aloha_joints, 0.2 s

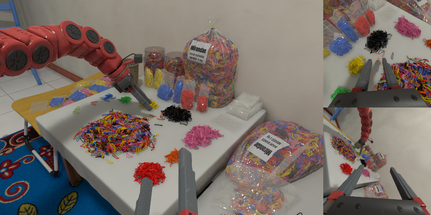R joints 57 -3 -2 30 92 -32 59, 507 -191 181, 77 63 7, 37 -53 76, 80. L joints -18 23 19 4 -135 23 -64, 794 148 51, 44 -38 -81, -65 -76 0, 31. Torso joints 235. Camera 326 -356 440, 63 59 -51, 68 -73 -1
[-0.320, 0.395, 0.326, 0.070, -2.351, 0.409, -1.124, 0.38, 0.993, -0.055, -0.038, 0.516, 1.602, -0.562, 1.036, 1.00, 0.235]

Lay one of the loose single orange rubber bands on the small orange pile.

[-0.175, 0.430, 0.215, 0.012, -2.429, 0.352, -1.198, 0.38, 0.993, -0.055, -0.038, 0.515, 1.603, -0.562, 1.036, 1.00, 0.235]
